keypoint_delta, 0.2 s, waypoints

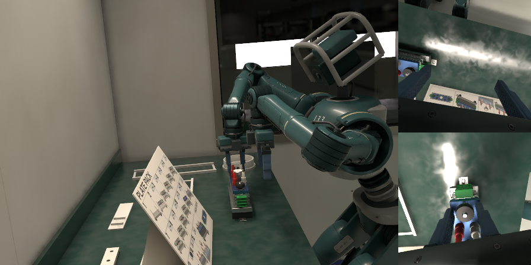R 96 469 1488, 0 100 0, 99 0 13, 37. L 158 382 1191, 0 100 0, -1 0 -100, 110. Base. Camera 1365, -2 21 98, 100 8 0

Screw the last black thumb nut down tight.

R500500500496499499505499501 L500500500 B500500500
